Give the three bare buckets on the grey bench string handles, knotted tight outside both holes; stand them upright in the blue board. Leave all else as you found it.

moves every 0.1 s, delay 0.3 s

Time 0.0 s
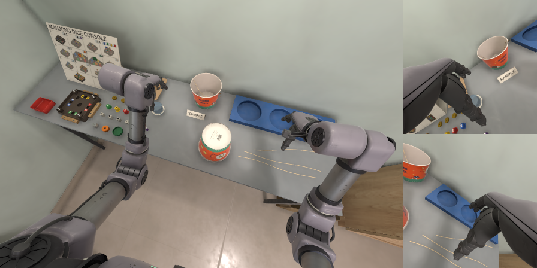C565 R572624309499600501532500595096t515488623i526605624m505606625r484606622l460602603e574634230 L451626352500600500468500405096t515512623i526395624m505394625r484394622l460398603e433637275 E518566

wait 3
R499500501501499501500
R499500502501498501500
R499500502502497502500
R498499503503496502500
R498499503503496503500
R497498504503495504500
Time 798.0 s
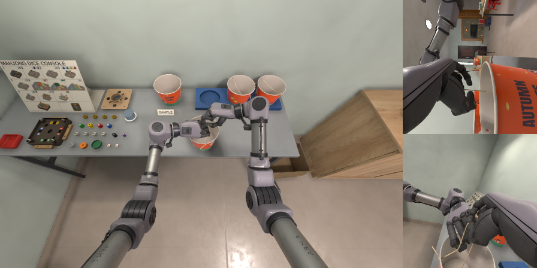C562 R505638337444581483419450530000t514542608i521548609m505545563r488543556l472540551e550630262 L504655343557554562418535546004t515467609i522440610m505457574r489460566l473462560e449639251 E500562

L498498502477503492500
L498498502477503492500
L499499502482503494500
L499499502489502496500
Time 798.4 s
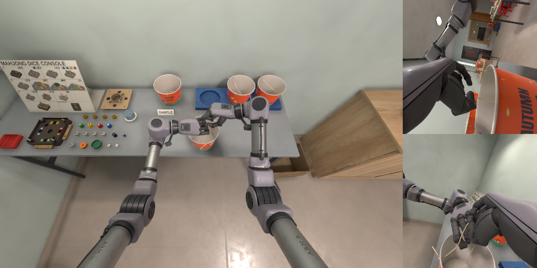C562 R505638337444581483419450530000t514542608i521548609m505545563r488543556l472540551e550630262 L504655343564562545423552538004t515467609i522440610m505457574r489460566l473462560e448634258 E500562

L500499500495500498500
hold
L500500500500500500500
hold
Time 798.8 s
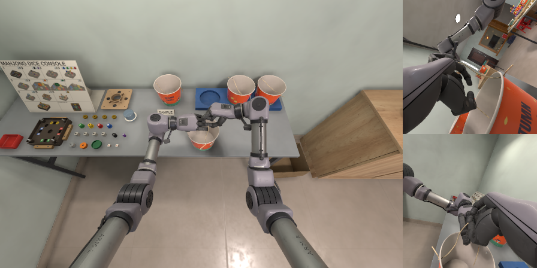C562 R505638337444581483419450530000t514542608i521548609m505545563r488543556l472540551e550630262 L504655343571565529429565528004t515467609i522440610m505457574r489460566l473462560e447630263 E500562

hold
hold
hold
hold
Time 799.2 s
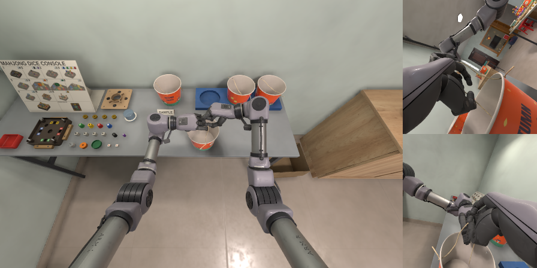C562 R505638337444581483419450530000t514542608i521548609m505545563r488543556l472540551e550630262 L504655343571565528429566527004t515467609i522440610m505457574r489460566l473462560e447630263 E500562

hold
hold
hold
hold
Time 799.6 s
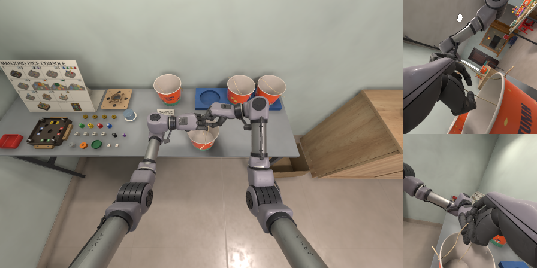C562 R505638337444581483419450530000t514542608i521548609m505545563r488543556l472540551e550630262 L504654343571565528429566527004t515467609i522440610m505457574r489460566l473462560e447630263 E500562

hold
hold
hold
hold
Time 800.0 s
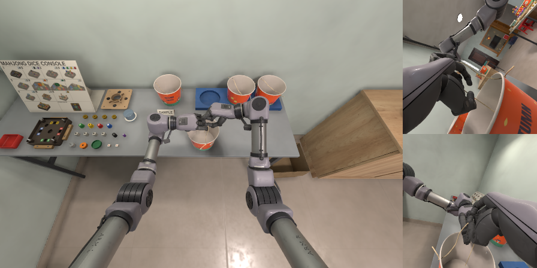C562 R505638337444581483419450530000t514542608i521548609m505545563r488543556l472540551e550630262 L504655343571565528429566527004t515467609i522440610m505457574r489460566l473462560e447630263 E500562

hold
hold
hold
hold
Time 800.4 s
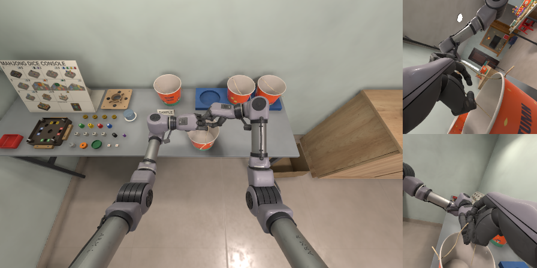C562 R505638337444581483419450530000t514542608i521548609m505545563r488543556l472540551e550630262 L504655343571565528429566527004t515467609i522440610m505457574r489460566l473462560e447630263 E500562

hold
hold
hold
hold
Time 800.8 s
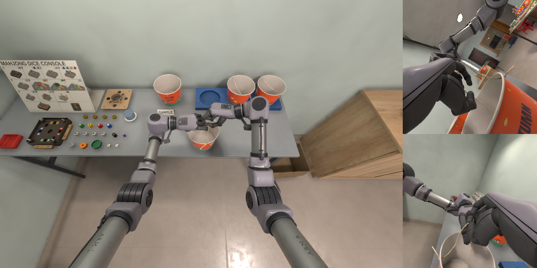C562 R505638337444581483419450530000t514542608i521548609m505545563r488543556l472540551e550630262 L504655343571565528429566527004t515467609i522440610m505457574r489460566l473462560e447630263 E500562

hold
hold
hold
hold
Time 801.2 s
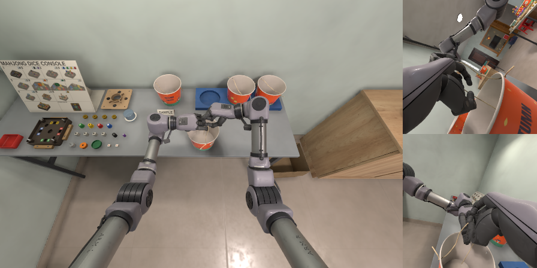C562 R505638337444581483419450530000t514542608i521548609m505545563r488543556l472540551e550630262 L504655343571565528429566527004t515467609i522440610m505457574r489460566l473462560e447630263 E500562

hold
hold
hold
hold
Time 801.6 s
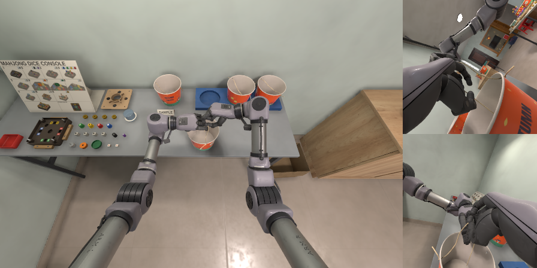C562 R505638337444581483419450530000t514542608i521548609m505545563r488543556l472540551e550630262 L504655343571565528429566527004t515467609i522440610m505457574r489460566l473462560e447630263 E500562

hold
hold
hold
hold
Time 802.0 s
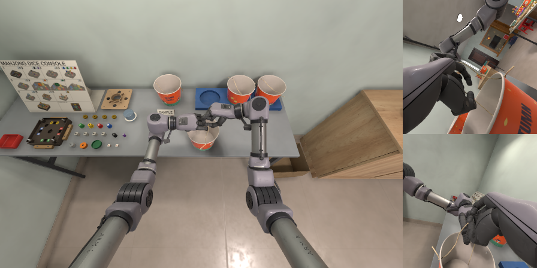C562 R505638337444581483419450530000t514542608i521548609m505545563r488543556l472540551e550630262 L504655343571565528429566527004t515467609i522440610m505457574r489460566l473462560e447630263 E500562

hold
hold
hold
hold
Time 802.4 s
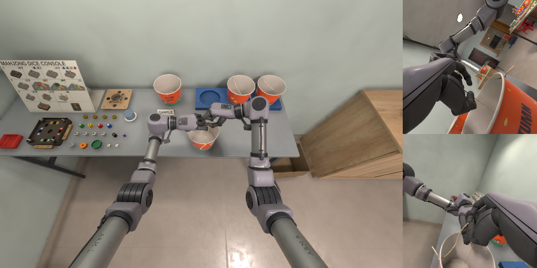C562 R505638337444581483419450530000t514542608i521548609m505545563r488543556l472540551e550630262 L504655343571565528429566527004t515467609i522440610m505457574r489460566l473462560e447630263 E500562

hold
hold
hold
hold
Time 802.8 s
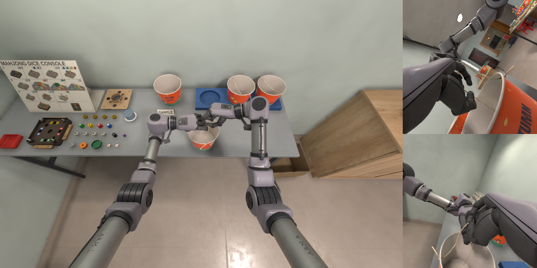C562 R505638337444581483419450530000t514542608i521548609m505545563r488543556l472540551e550630262 L504655343571565528429566527004t515467609i522440610m505457574r489460566l473462560e447630263 E500562

hold
hold
hold
R499501500 L498501499504498498500
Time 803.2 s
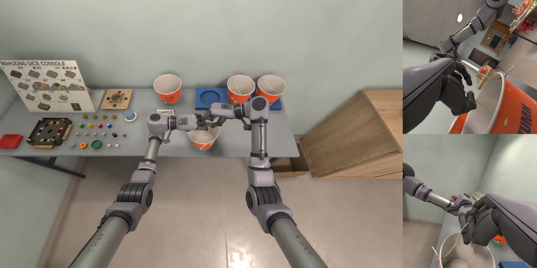C562 R505638337444581483419450530000t514542608i521548609m505545563r488543556l472540551e550630262 L504655343571565528429566527004t515467609i522440610m505457574r489460566l473462560e447630263 E500562

R497501500 L496501498509496496500
R494502499 L493502495515494495500
R493502499 L491501495520493494500
R494502499 L492501496518493494500
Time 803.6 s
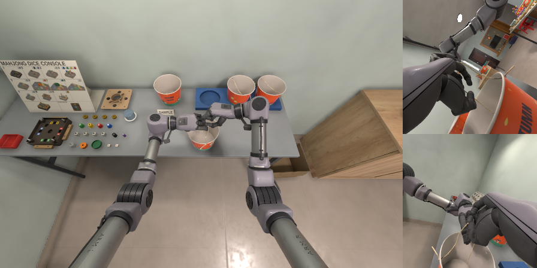C562 R505638337444581483419450530000t514542608i521548609m505545563r488543556l472540551e550630262 L503655343571562532430566528004t515467609i522440610m505457574r489460566l473462560e447632260 E500562

R496502500 L494501498513495495500
L497500499507497497500
L499500500503499499500
hold
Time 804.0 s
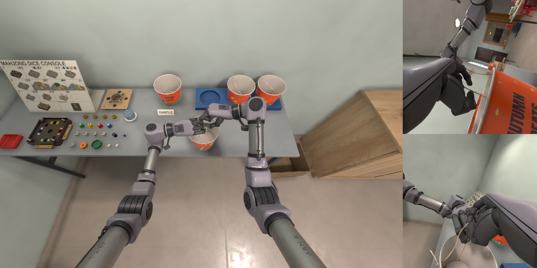C562 R502639336444581483419450530000t514542608i521548609m505545563r488543556l472540551e548631262 L500654342572546552432563537004t515467609i522440610m505457574r489460566l473462560e447638252 E500562

hold
hold
hold
hold
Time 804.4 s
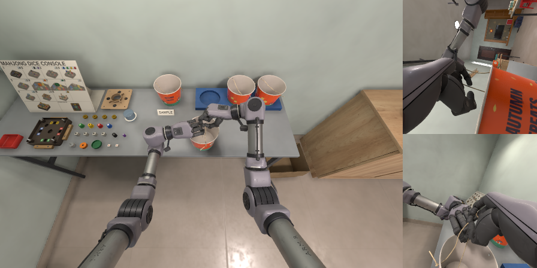C562 R502639336444581483419450530000t514542608i521548609m505545563r488543556l472540551e548631262 L499654342572542556433562539004t515467609i522440610m505457574r489460566l473462560e447639251 E500562

hold
hold
hold
hold
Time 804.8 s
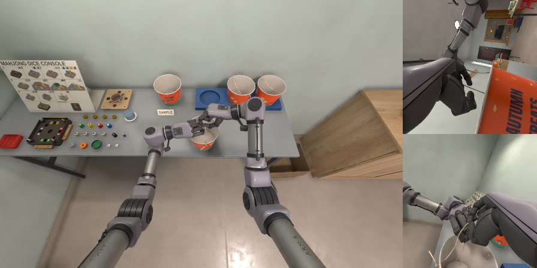C562 R502639336444581483419450530000t514542608i521548609m505545563r488543556l472540551e548630262 L499654342572542555433563539004t515467609i522440610m505457574r489460566l473462560e447639251 E500562

hold
hold
hold
L502501501
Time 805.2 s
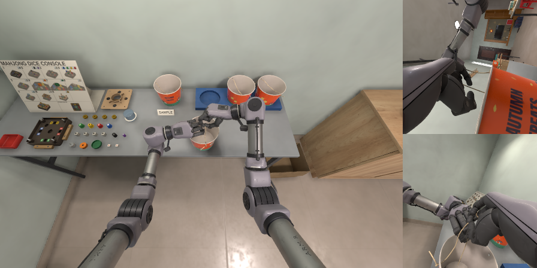C562 R502639336444581483419450530000t514542608i521548609m505545563r488543556l472540551e548630262 L499654342572542555433563539004t515467609i522440610m505457574r489460566l473462560e447639251 E500562

L503502501
L504502502
L504502501
L503501501
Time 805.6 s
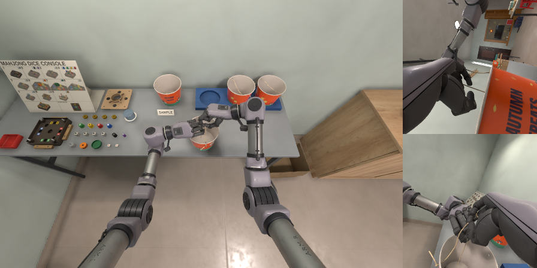C562 R502639336444581483419450530000t514542608i521548609m505545563r488543556l472540551e548630262 L500654342572542555433563539004t515467609i522440610m505457574r489460566l473462560e447638251 E500562

hold
hold
hold
L501500500503500499500
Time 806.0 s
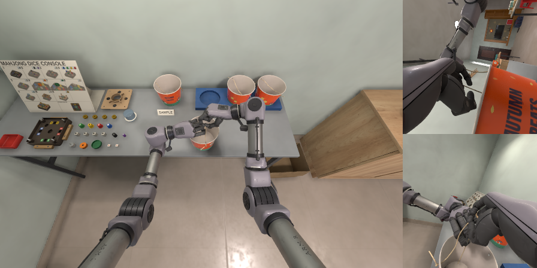C562 R502639336444581483419450530000t514542608i521548609m505545563r488543556l472540551e548631261 L501655343572542555433563539004t515467609i522440610m505457574r489460566l473462560e448638252 E500562

L502501500507500498500
L503502501509499497500
L503502501509499497500
hold
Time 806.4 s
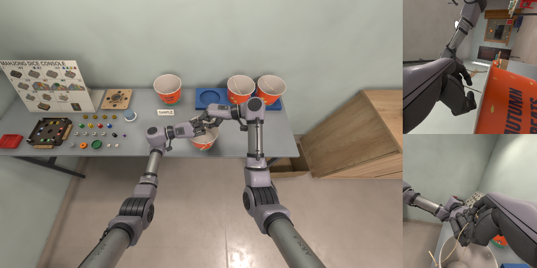C562 R502639336444581483419450530000t514542608i521548609m505545563r488543556l472540551e548631262 L501655343572541556433562540004t515467609i522440610m505457574r489460566l473462560e448638252 E500562

hold
hold
hold
hold
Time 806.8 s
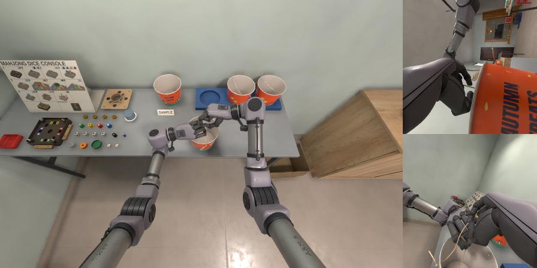C562 R502639336444581483419450530000t514542608i521548609m505545563r488543556l472540551e548630262 L502655343573532561435560546004t515467609i522440610m505457574r489460566l473462560e449638252 E500562

hold
Lt500499500i500501500
Lt500495500i500504500
Li500505500
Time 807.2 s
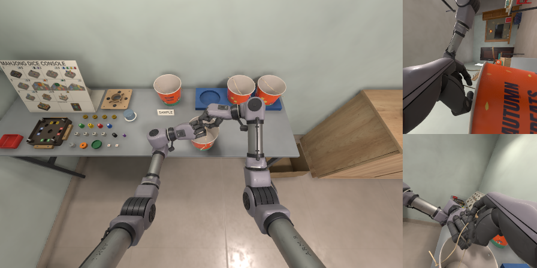C562 R502639336444581483419450530000t514542608i521548609m505545563r488543556l472540551e548630262 L502655343573532561435560546004t515467609i522440610m505457574r489460566l473462560e449638252 E500562

Lt500495500i500505500
Lt500497500i500505500
Lt500497500i500505500
Lt500497500i500505500
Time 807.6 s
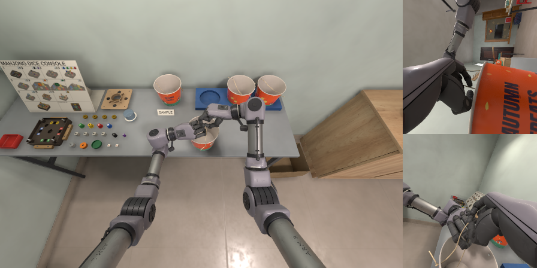C562 R502639336444581483419450530000t514542608i521548609m505545563r488543556l472540551e548630262 L502655343573532561435560546000t515463609i522444610m505457574r489460566l473462560e449638252 E500562

Lt500496499i500505499
Lt500495499i500505498
Lt500494499
Li500504498
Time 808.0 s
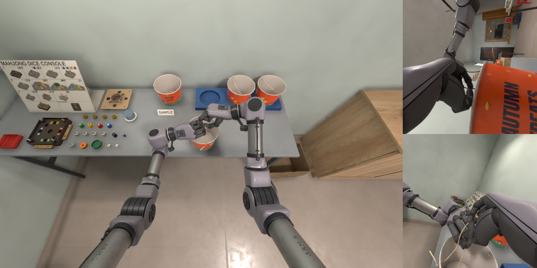C562 R502639336444581483419450530000t514542608i521548609m505545563r488543556l472540551e548630262 L502655343573532561435560546000t515461609i521449610m505457574r489460566l473462560e449638252 E500562

Lt500498499i500502499
Lt501496497i500505497m500500498r500500498l500500498
Lt501493495i499508495m500500497r500500497
Lm500500497l500500497
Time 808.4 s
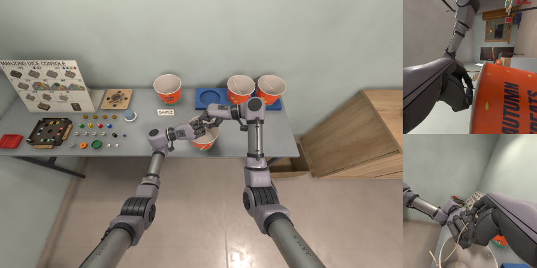C562 R502639336444581483419450530000t514542608i521548609m505545563r488543556l472540551e548630262 L502655343573532561435560546000t515458610i521450610m505457574r489460566l473462560e449638252 E500562

Lm500500497r500500497
Lt502493497m500500497r500500497l500500498
Lm500500497l500500498
Lm500500497r500500497l500500498
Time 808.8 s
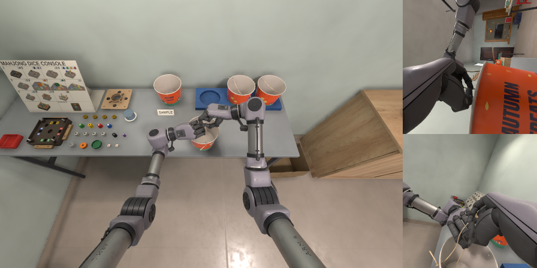C562 R502639336444581483419450530000t514542608i521548609m505545563r488543556l472540551e548630262 L502655343573532561435560546000t514458608i521451610m505457572r489460564l473462558e449638252 E500562

Lm500500497l500500498
Lm500500497r500499497l500499498
Lm500500497l500499498
Lr500499498l500499498
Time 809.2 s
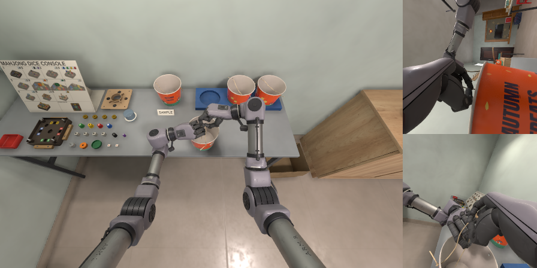C562 R502639336444581483419450530000t514542608i521548609m505545563r488543556l472540551e548630262 L502655343573532561435560546000t514458609i521451610m505457567r489460560l473462555e449638252 E500562

Lm500499498r500499498l500499498
hold
Lm500499499r500499499l500499499
Lm500499499r500499500
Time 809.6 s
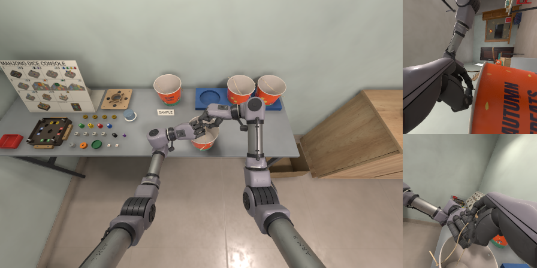C562 R502639336444581483419450530000t514542608i521548609m505545563r488543556l472540551e548630262 L502655343573532561435560546000t514458609i521451610m505457564r488459557l473461552e449638252 E500562

Lr500499500
hold
hold
hold
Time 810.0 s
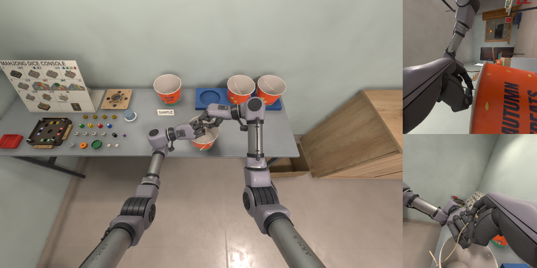C562 R502639336444581483419450530000t514542608i521548609m505545563r488543556l472540551e548630262 L502655343573532561435560546000t514458609i521451610m505455563r488458556l472460551e449638252 E500562

hold
hold
Rt503507496i500493495m500500501r500500501l500500501
Rt502500499i500501498m500499505r500498504l500499504
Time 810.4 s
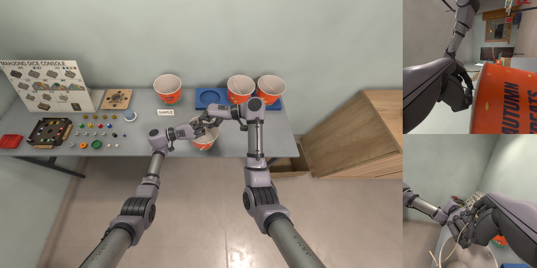C562 R502639336444581483419450530000t514542608i521548609m505545563r488543556l472540551e548630262 L502655343573532561435560546000t514458609i521451610m505455562r488457556l472460551e449638252 E500562

Rt502493501i501509500m500498508r500498508l501498506
Rt502491501i501511501m500500506r500499507l500499506
Rt501490501i501511501m500500506r500499506l500499504
Rt500495500i500505501m500500505l500499503
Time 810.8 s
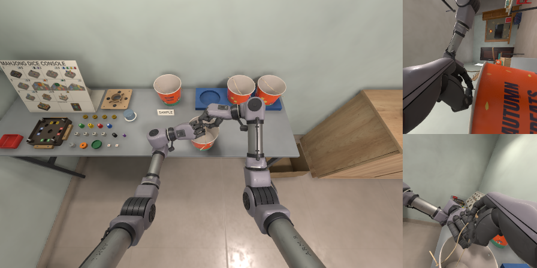C562 R502639336444581483419450530000t514542608i521549609m505544564r488542557l472540552e548630262 L502655343573532561435560546000t514458609i521451610m505455562r488457556l472460551e449638252 E500562

Rm500500504r500499502
hold
hold
hold
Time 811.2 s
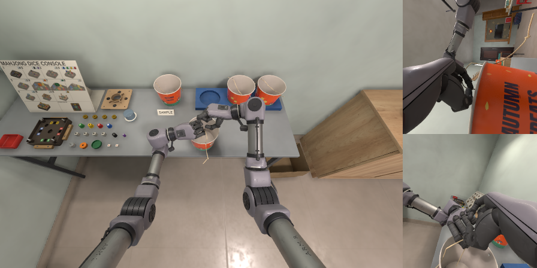C562 R502639336444581483419450530004t515533608i522561609m505543573r489540565l473538558e548630262 L502655343573532561435560546000t514458609i521451610m505455562r488457556l472460551e449638252 E500562

hold
hold
R501499500
R503496501
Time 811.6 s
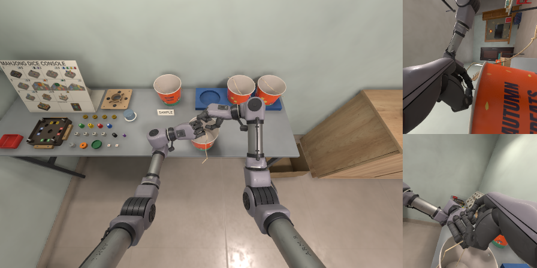C562 R502639336444581483419450530005t515532608i522561610m505544574r489540566l473537559e548630262 L502655343573532561435560546000t514458609i521451610m505455562r488457556l472460551e449638252 E500562

R508492503500500499500 L500498501500500502500
R515489506500500498500 L501495501499500505500
R523490510500501496500 L501491502497500510500
R531493514500502493500 L502486502496500515500
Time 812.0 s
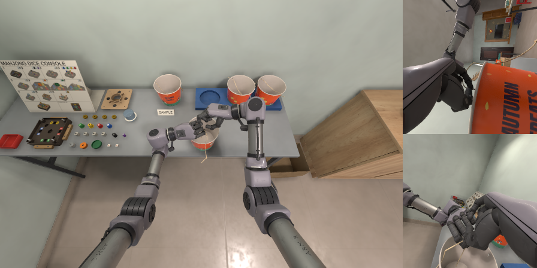C562 R503638337444581483419450530005t515532608i522561610m505544574r489540566l473537559e549630262 L502655343573532561435560546000t514458609i521451610m505455562r488457556l472460551e449638252 E500562

R534498515500501491500 L502480502495500519500
R533501515500500490500 L502478500494500521500
R527508511502499488500t500497500i500503500 L503477494494501520500
R517517504506495486500t500495500i500505500 L504476484495502518500
